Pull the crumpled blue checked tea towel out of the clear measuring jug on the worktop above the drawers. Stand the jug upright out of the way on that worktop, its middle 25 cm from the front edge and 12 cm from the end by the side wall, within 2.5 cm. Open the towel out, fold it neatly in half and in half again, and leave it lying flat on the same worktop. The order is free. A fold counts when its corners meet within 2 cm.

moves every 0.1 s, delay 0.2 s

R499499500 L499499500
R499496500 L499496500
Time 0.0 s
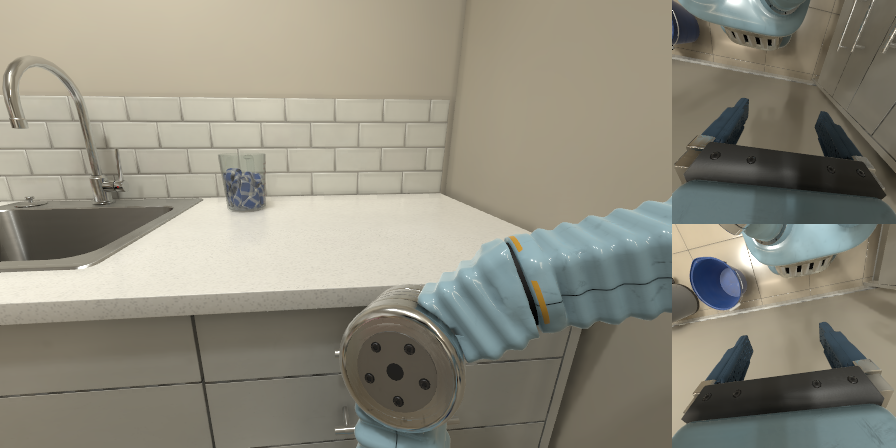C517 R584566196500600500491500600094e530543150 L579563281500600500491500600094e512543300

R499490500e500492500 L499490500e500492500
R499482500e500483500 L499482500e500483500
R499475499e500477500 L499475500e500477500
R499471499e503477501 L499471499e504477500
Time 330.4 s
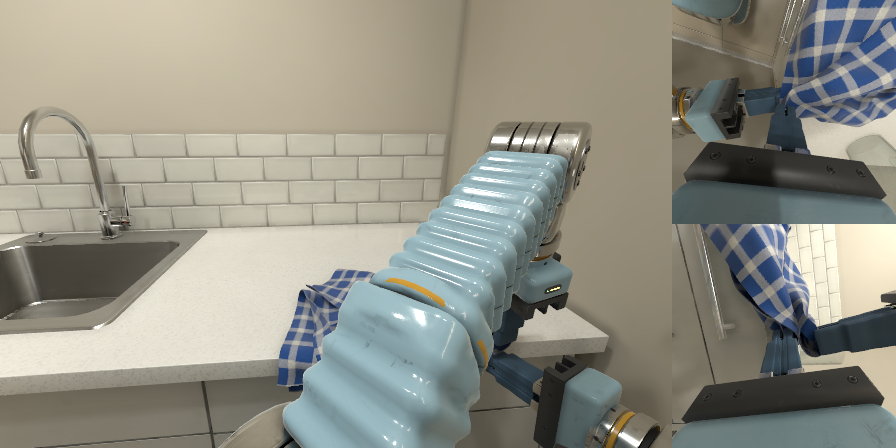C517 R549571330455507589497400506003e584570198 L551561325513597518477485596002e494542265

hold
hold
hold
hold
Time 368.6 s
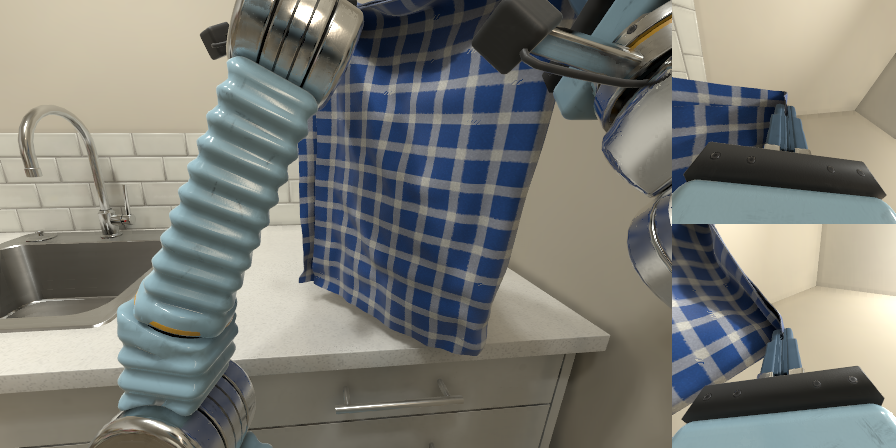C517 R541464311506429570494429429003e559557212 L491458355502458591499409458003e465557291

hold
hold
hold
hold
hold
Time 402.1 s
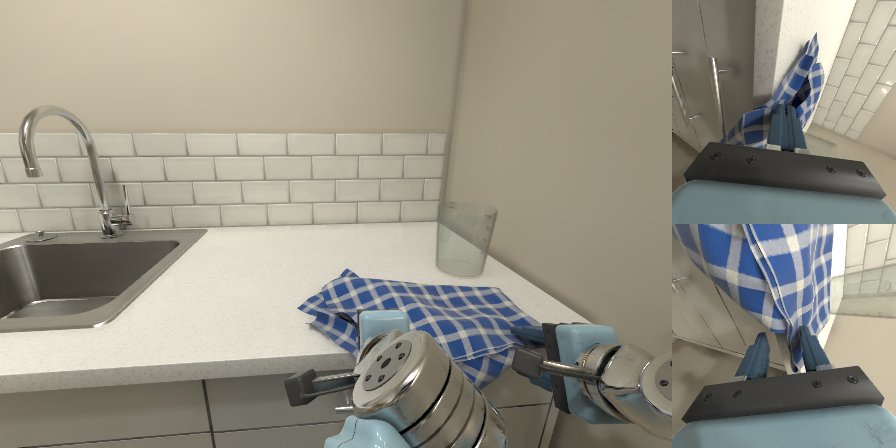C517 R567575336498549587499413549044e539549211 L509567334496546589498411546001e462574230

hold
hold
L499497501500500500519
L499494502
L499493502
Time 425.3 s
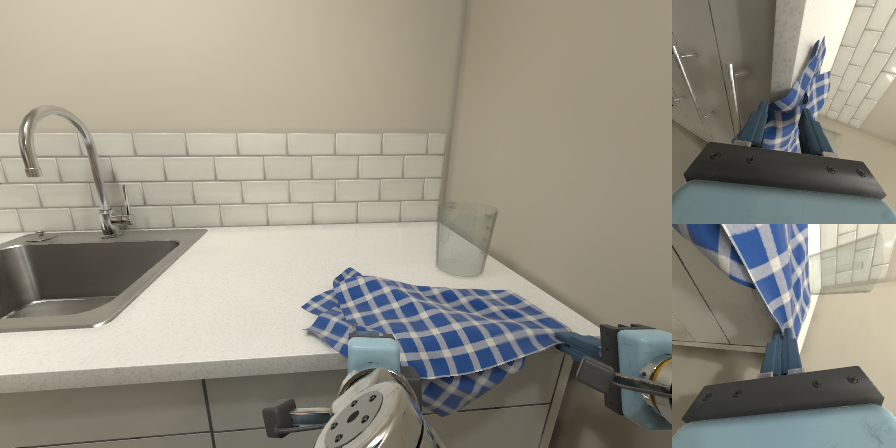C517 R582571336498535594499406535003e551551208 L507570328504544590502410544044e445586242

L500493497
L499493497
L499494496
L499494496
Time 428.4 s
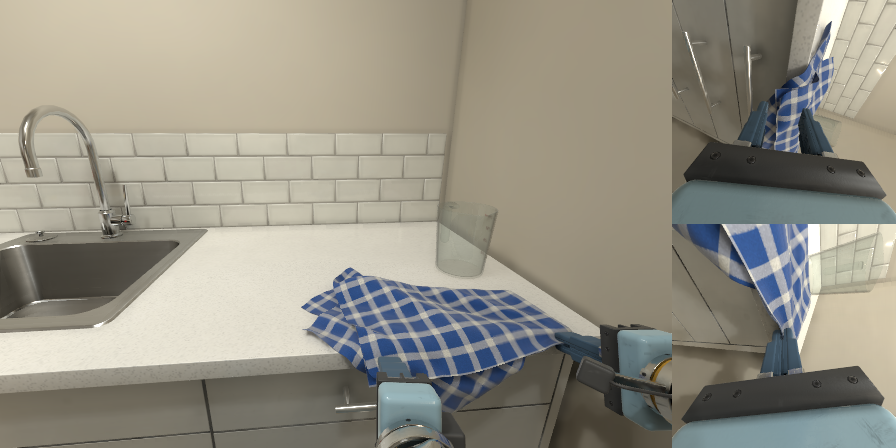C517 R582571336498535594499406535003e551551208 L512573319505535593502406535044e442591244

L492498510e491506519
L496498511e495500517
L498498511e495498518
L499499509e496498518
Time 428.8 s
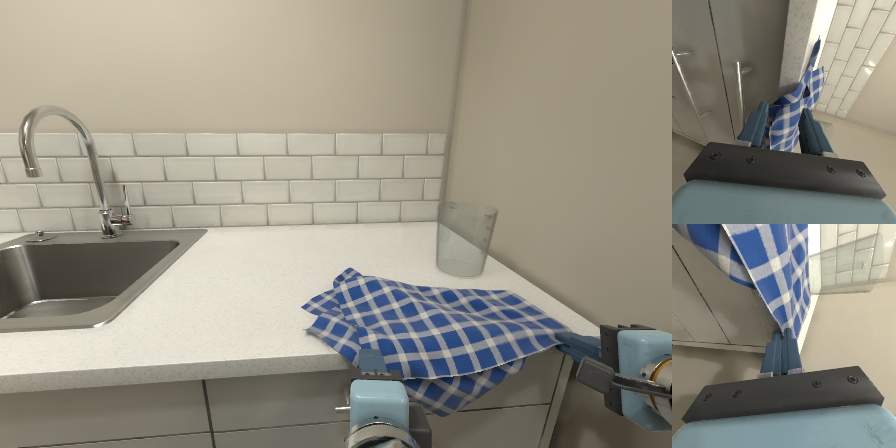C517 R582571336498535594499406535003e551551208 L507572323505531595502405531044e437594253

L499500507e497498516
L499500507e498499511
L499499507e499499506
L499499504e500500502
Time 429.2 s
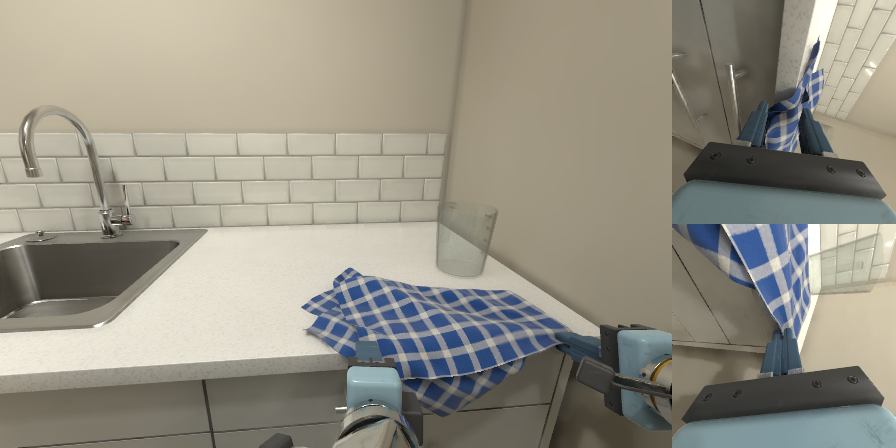C517 R582571336498535594499406535003e551551207 L507573327505531595502405531044e436594259

L499499502e500501501
L499499499e500501500
L499499497e499502499
L499499493e500502497
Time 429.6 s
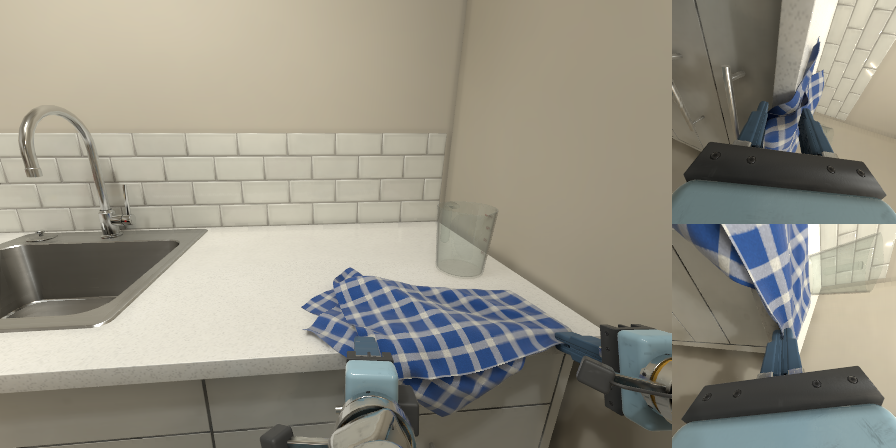C517 R582570336498535594499406535003e551551208 L507573328505531595502405531044e436594260

L500499490e500502497
L500498488e500501500
L500498488e499500504
L500498489e498500507
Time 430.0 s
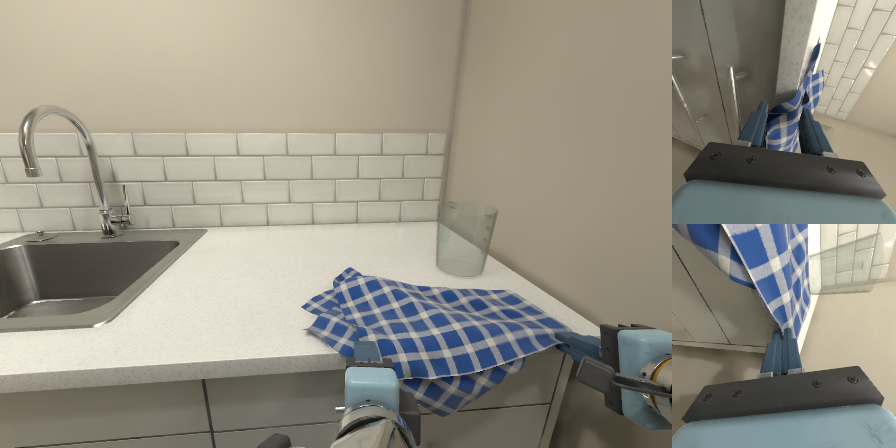C517 R582570336498535594499406535003e551551208 L507573325505531595502405531044e436594259

L500498488e499499507
L501499488e501498503
L503498489499500500500
L506498490497500500500
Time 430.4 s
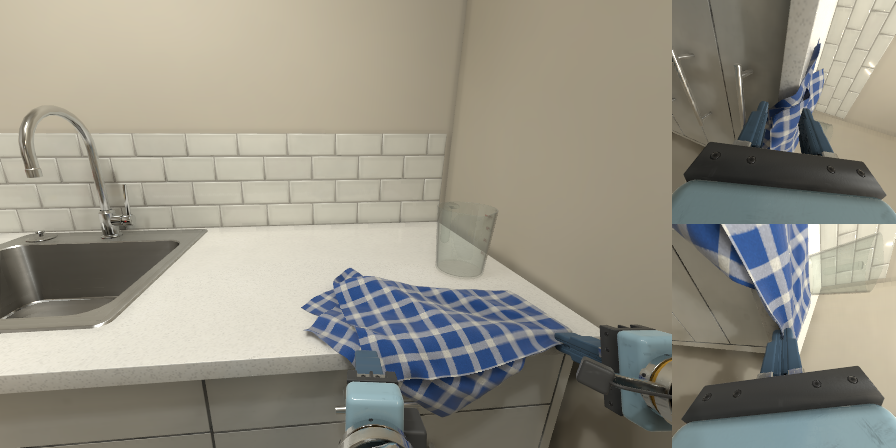C517 R582571336498535594499406535003e551551207 L507573321505531595502405531044e435595261

L508498491496500500500
L512499493495500500500
L515499496495500500500
L519500498495500500500
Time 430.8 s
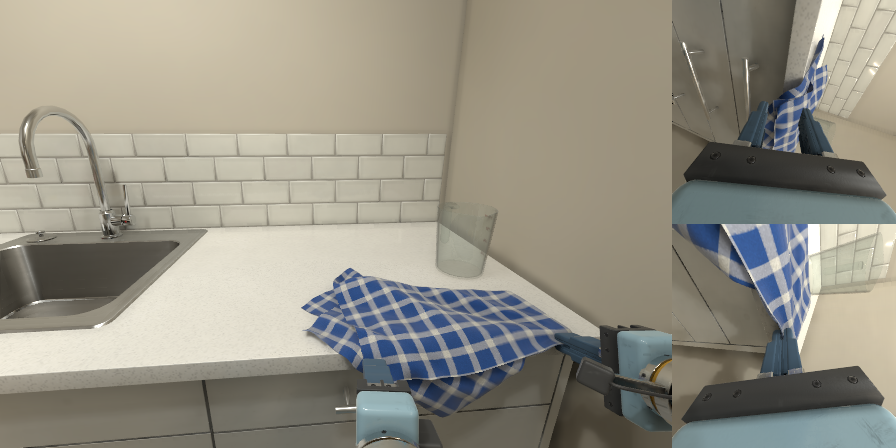C517 R582571336498535594499406535003e551551208 L510573317505536593502407536044e437590260

L519500499495500500500
L515500499495500500500
L511499499496500500500
L506499499
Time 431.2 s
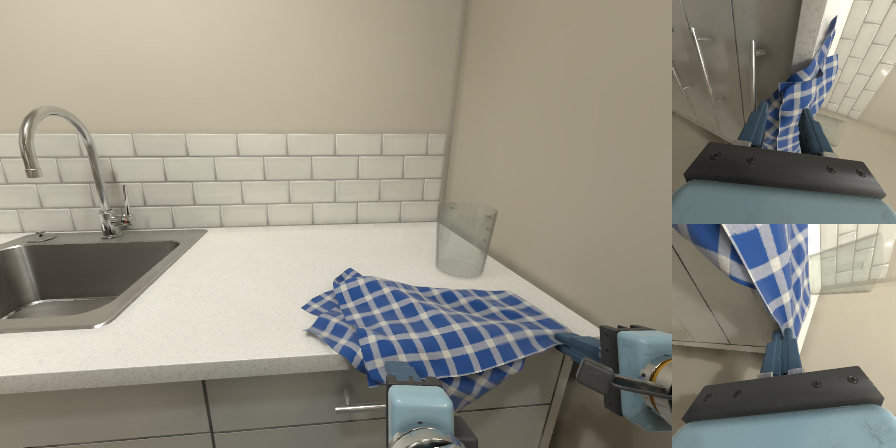C517 R582571336498535594499406535003e551551208 L517573317504542590502409542044e442581259

hold
hold
hold
L499497502501501500500
L499496506502502500500
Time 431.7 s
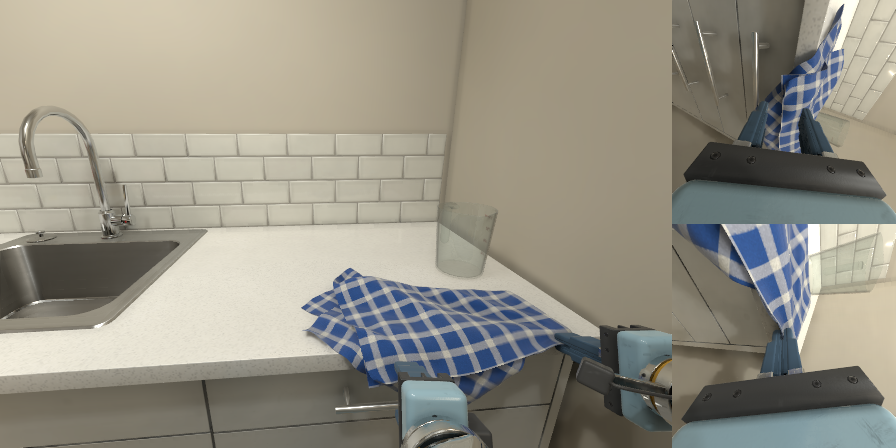C517 R582571336498535594499406535003e551551208 L519573317504544590502410544044e443579259

L498495510502502500500
L498495512503502500500
L498496511
L499497509501501500500
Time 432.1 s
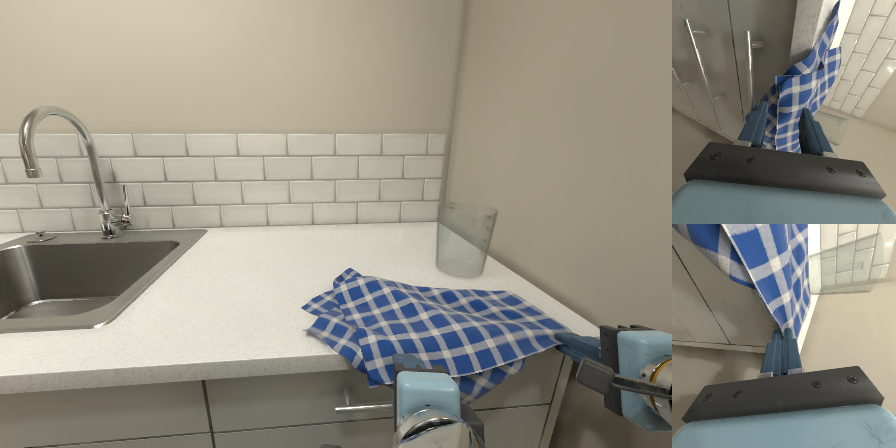C517 R582571336498535594499406535003e551551207 L518572321507542591503409542044e442581262

L499498507
L499498507
L499498507
L498498507
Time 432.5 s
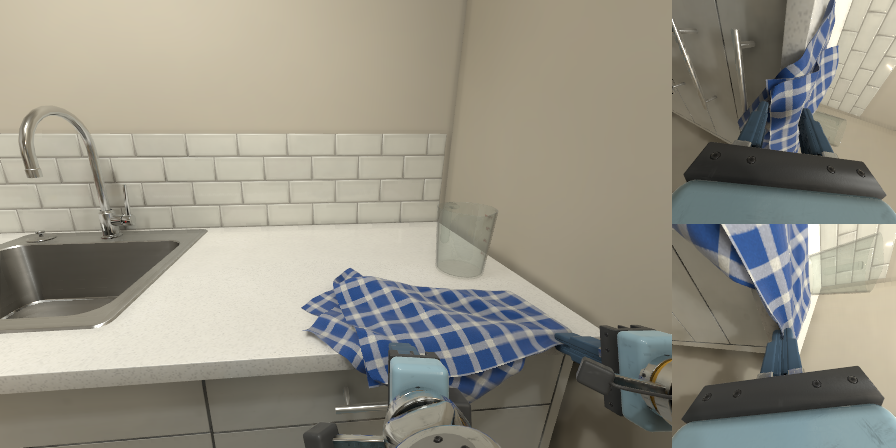C517 R582571336498535594499406535003e551551207 L518572324508541591503409541044e441581264

L496498504
L494498502
L493497500
L493497499
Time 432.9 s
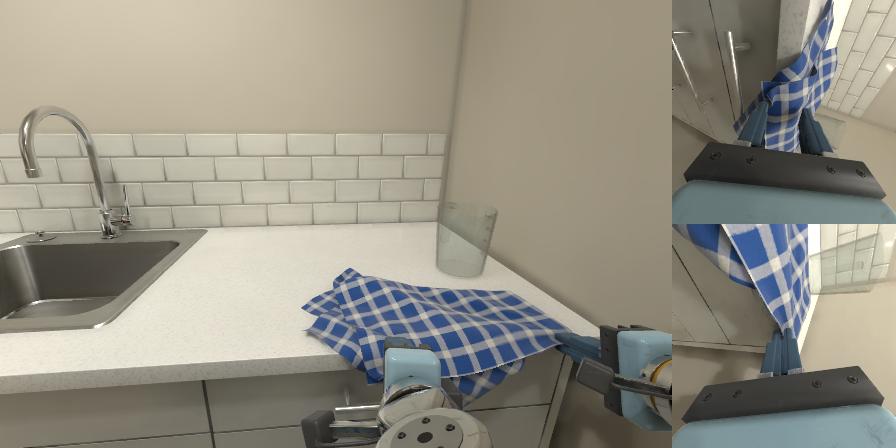C517 R582571336498535594499406535003e551551207 L517572327508541591503409541044e441582265

L492497499
L492497499
L492496499
L492496498
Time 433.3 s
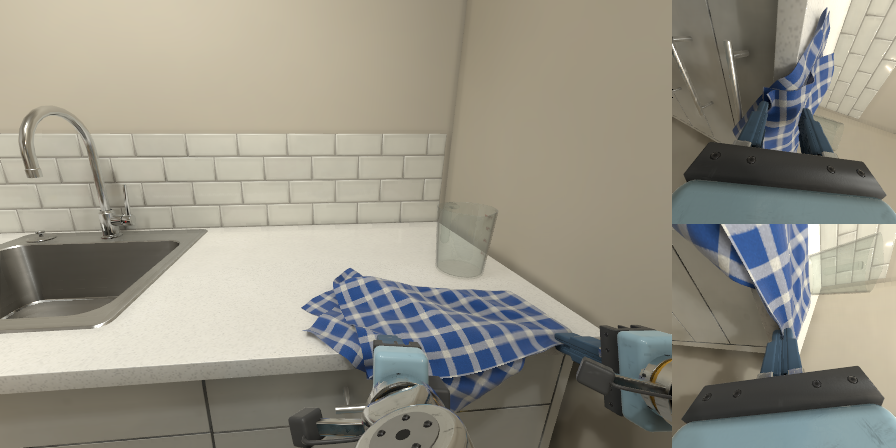C517 R582571336498535594499406535003e551551207 L514571327508541591503409541044e439584265

L493496499
L495497499
L497498499
hold
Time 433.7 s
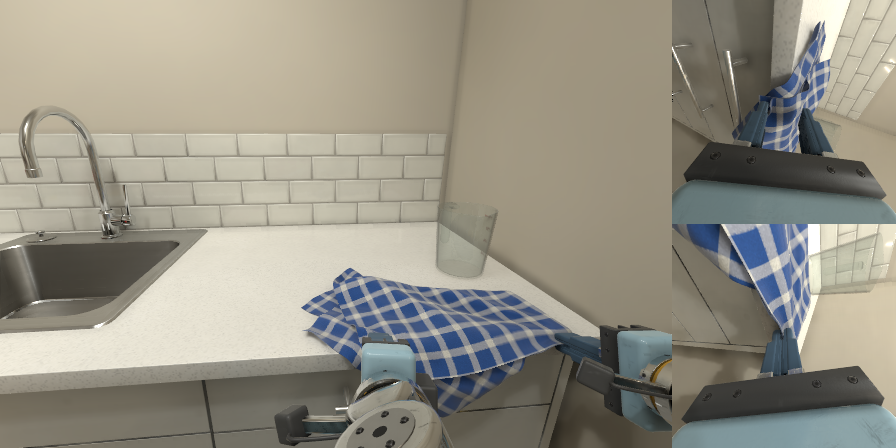C517 R582571336498535594499406535003e551551207 L511570327508541591503409541044e438586265

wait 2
L500499498
L500500496
L499501494
L499502493
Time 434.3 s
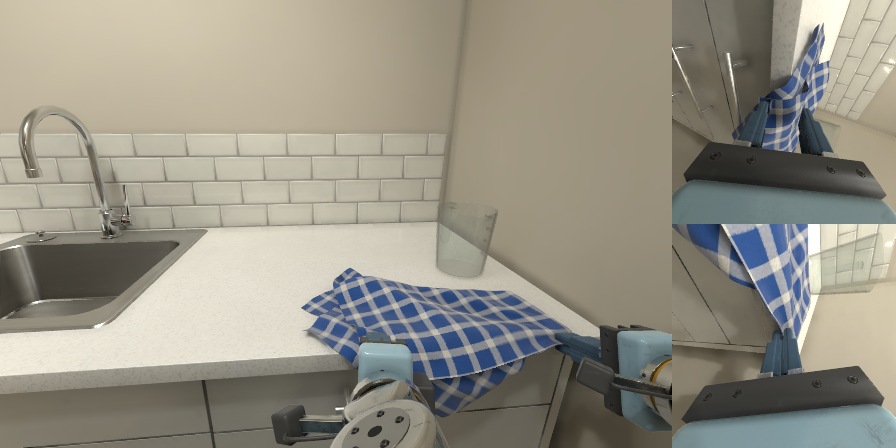C517 R582571336498535594499406535003e551551207 L511570327508541591503409541044e438587264

L499502492
L499503492
L499503491
L500504490
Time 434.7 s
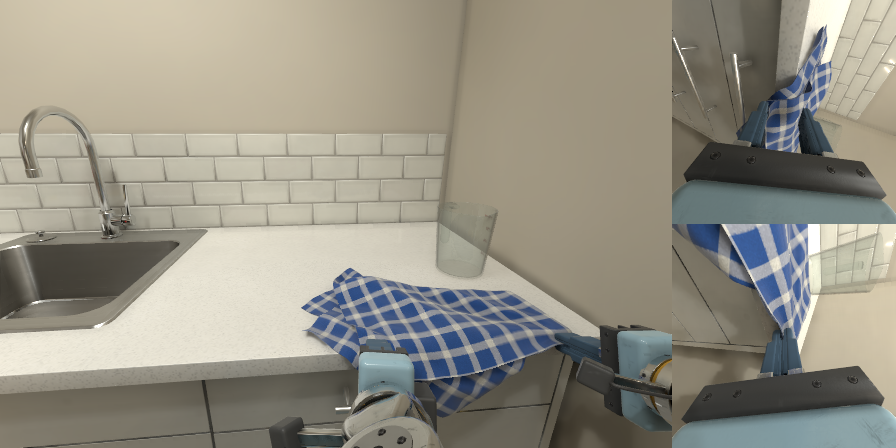C517 R582571336498535594499406535003e551551207 L510572324508541591503409541044e438588263

L501504490
L501504490
L502504491
L504505493
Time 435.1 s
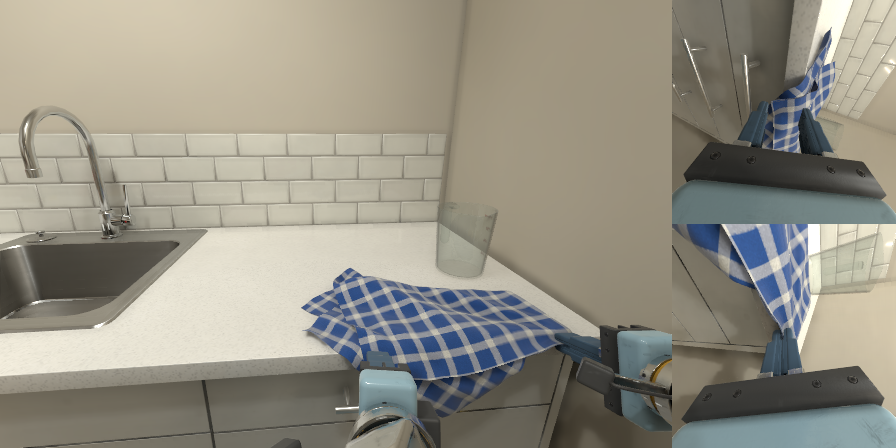C517 R582571336498535594499406535003e551551207 L511574320508541591503409541044e437590261

L505505495
L504504497
L502502498
hold
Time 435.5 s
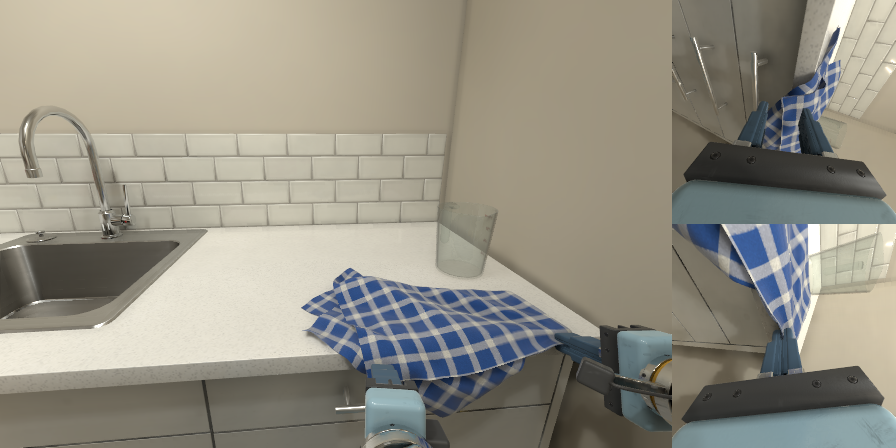C517 R582571336498535594499406535003e551551208 L512576318507541591503409541044e438590260

hold
hold
L500498503501497500500
L500498508501493500500
L499499511501490500500
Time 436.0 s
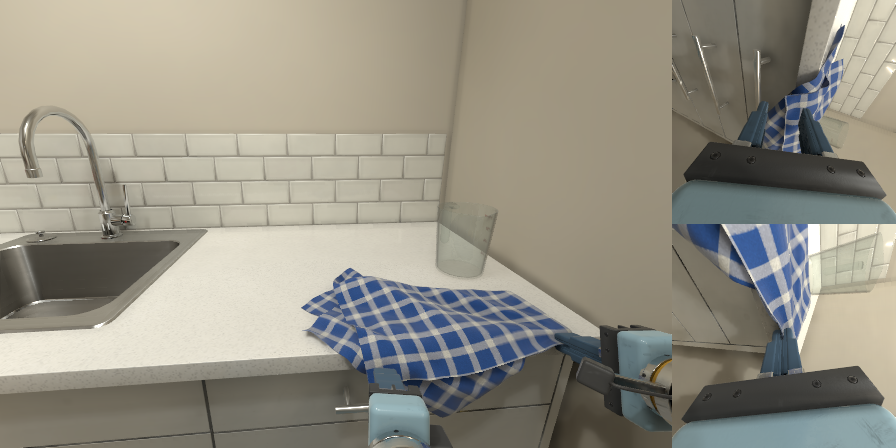C517 R582571336498535594499406535003e551551207 L512577318507541591503409541044e438589259

L498499512501489500500
L498498512501491500500
L499497512501494500500
L499496511
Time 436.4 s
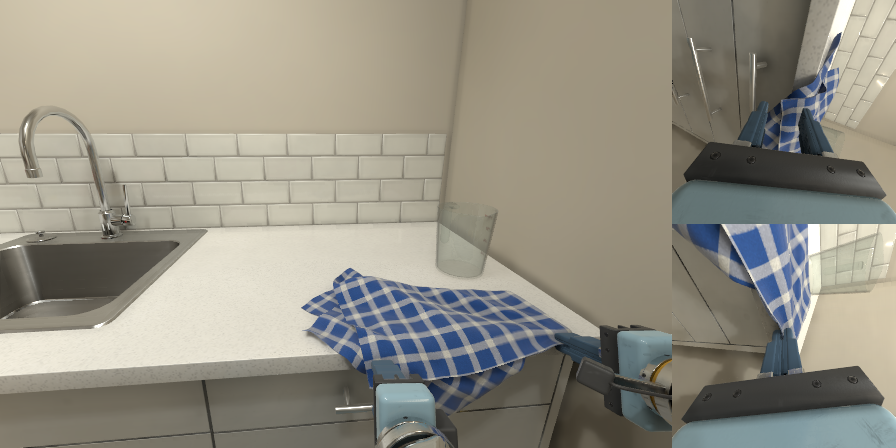C517 R582571336498535594499406535003e551551207 L512577323495540592498408540044e442582256

L499495509
L499494505
L499493501
L500492498
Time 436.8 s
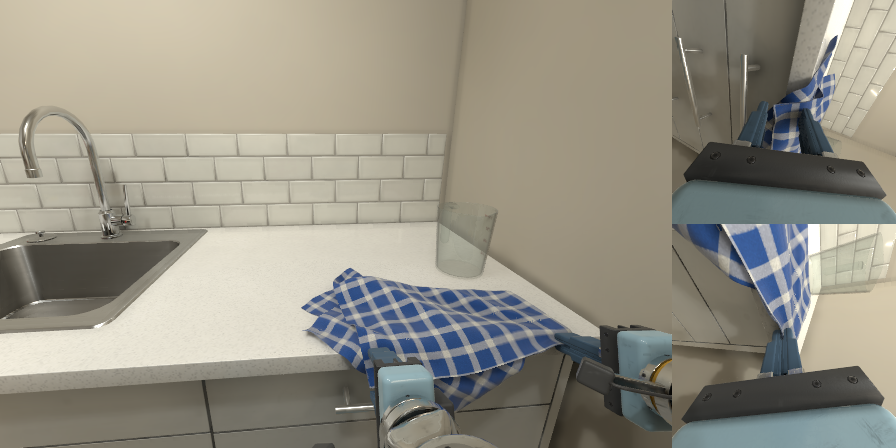C517 R582571336498535594499406535003e551551207 L512576327492539592496408539044e444580257

L500492497
L500492496
L499492495
L499491495
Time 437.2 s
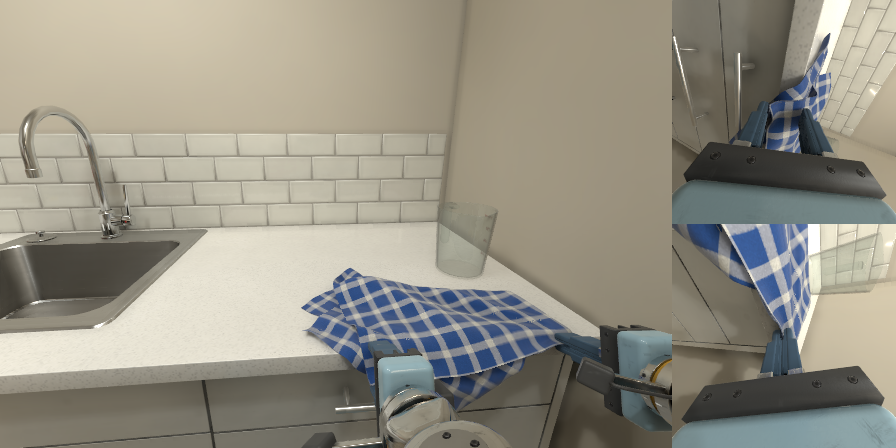C517 R582571336498535594499406535003e551551207 L512573327492539592497408539044e444579257

L500491495
L500490495
L500490496
L500490497
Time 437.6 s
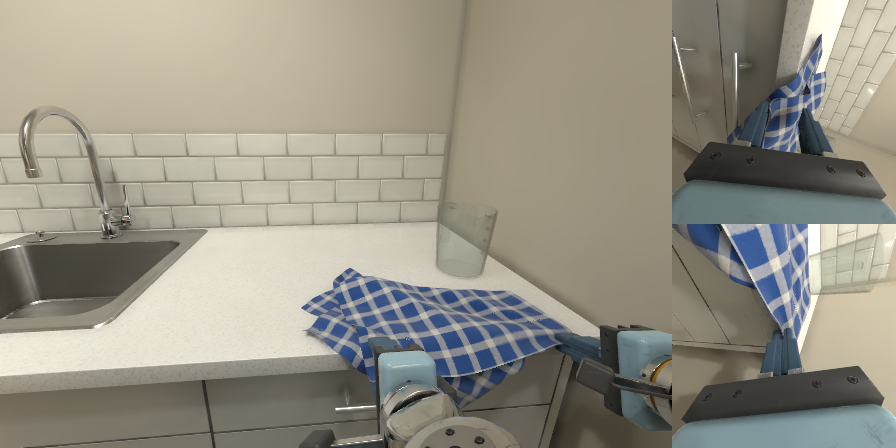C517 R582571336498535594499406535003e551551207 L512570325492539592497408539044e445578256

L500490498
L500489498
L500490499
L499491500
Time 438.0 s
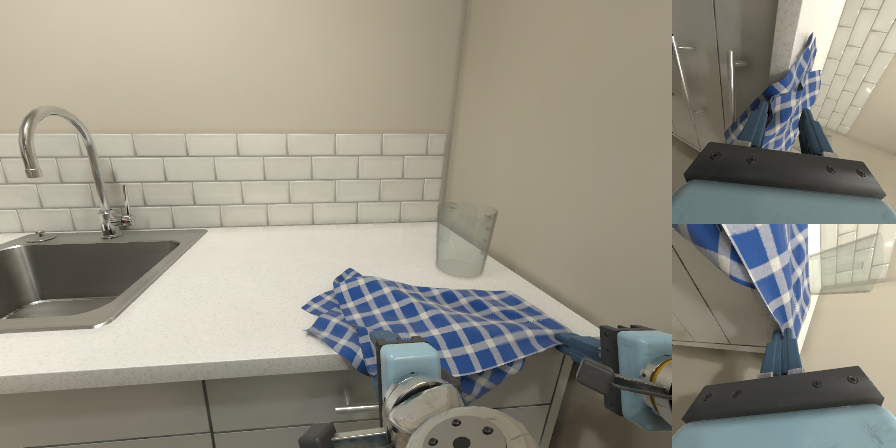C517 R582571336498535594499406535003e551551208 L512567324492539592496408539044e446577256

L499493501
L499496502
L499499503
L499500504
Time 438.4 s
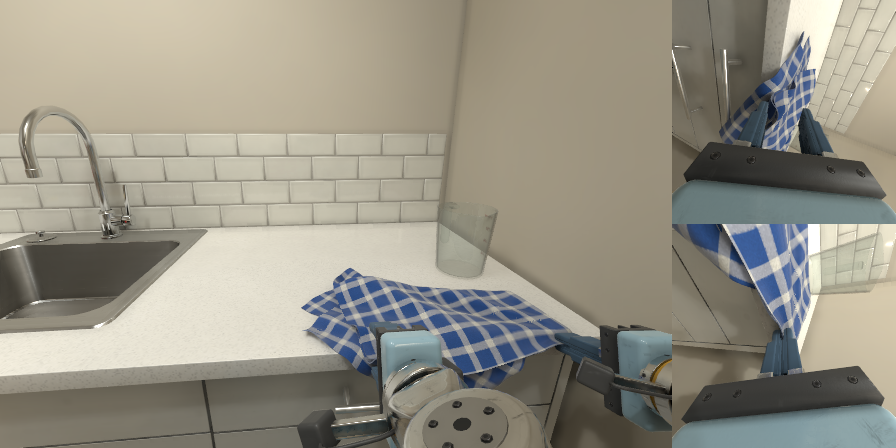C517 R582571336498535594499406535003e551551208 L512564325492539592496408539044e446576256

L500500503
hold
hold
hold
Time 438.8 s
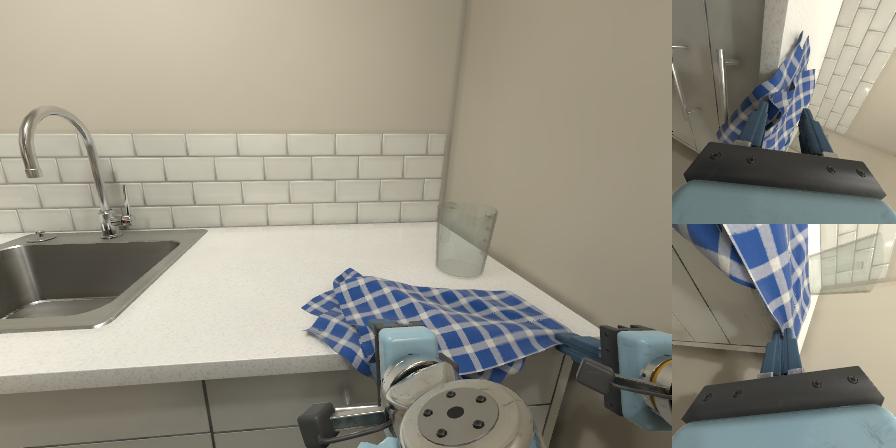C517 R582571336498535594499406535003e551551207 L512564327492539592496408539044e446576257

L499500499
L499502498
L500503498
L500503498
L500503498
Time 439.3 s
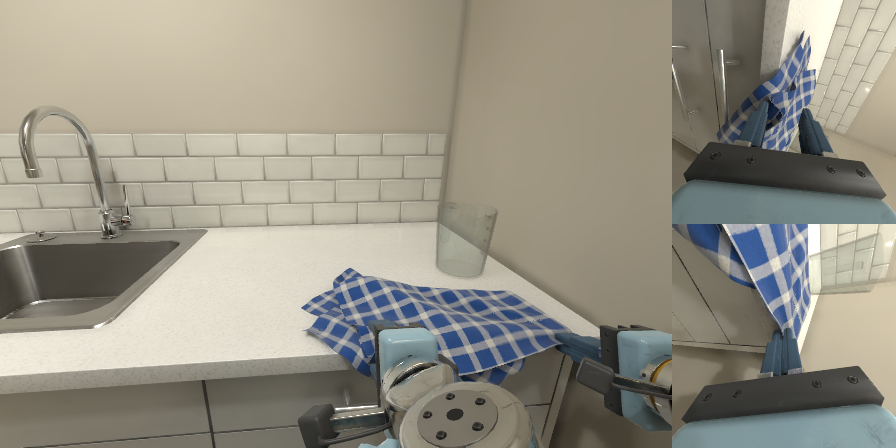C517 R582571336498535594499406535003e551551207 L512565326492539592497408539044e446576257

L500502497
hold
hold
hold
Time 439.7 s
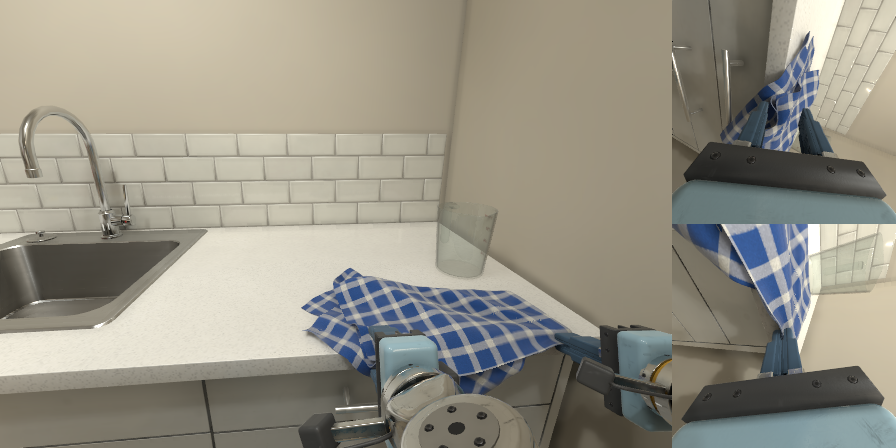C517 R582571336498535594499406535003e551551207 L512567326492539592496408539044e446577256

L499502499
L500505498500500500487
L500507497
L500506496500500500473
L500506496
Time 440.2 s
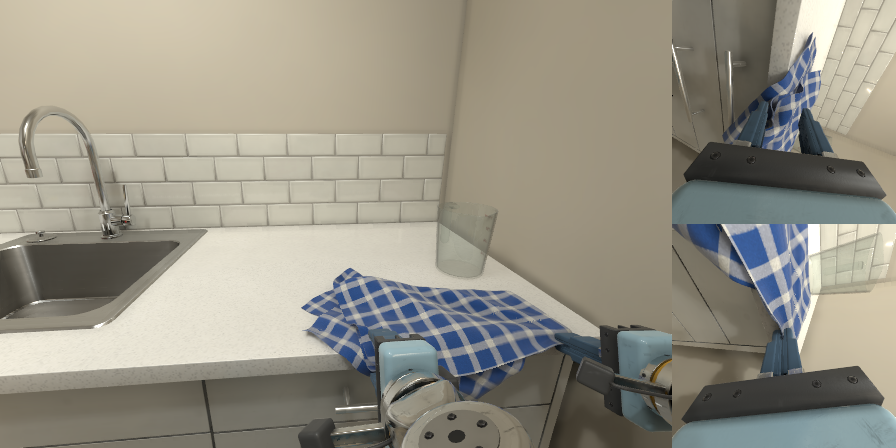C517 R582571336498535594499406535003e551551207 L512569325492539592497408539036e445578256

L500506497
hold
hold
hold
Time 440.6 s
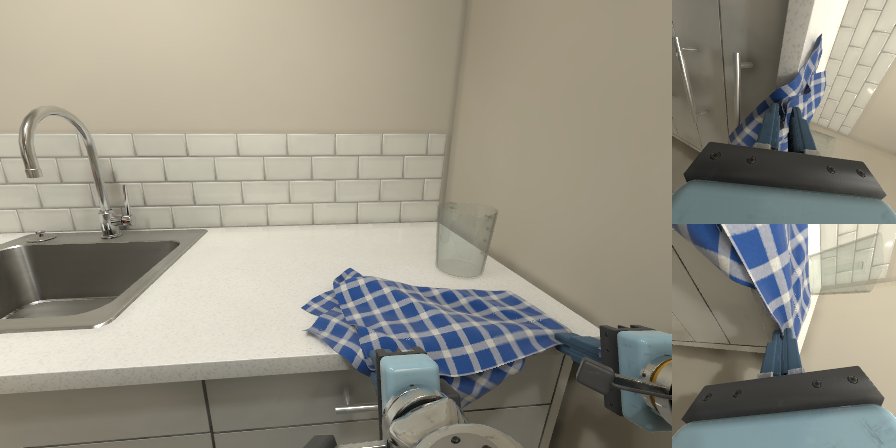C517 R582571336498535594499406535003e551551208 L512572325492539592496408539017e444579256

L500499498500500500483
hold
hold
hold
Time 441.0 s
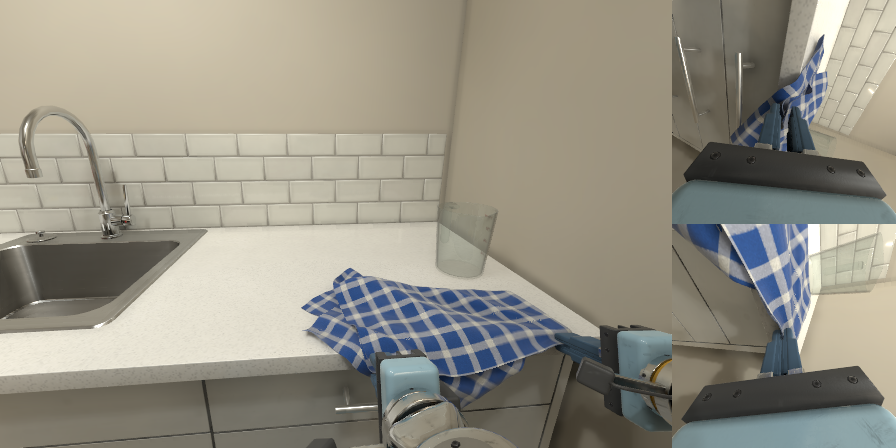C517 R582571336498535594499406535003e551551208 L512572324492539592496408539003e444579256

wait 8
L499494500
L499490501
L500486501
L500485501
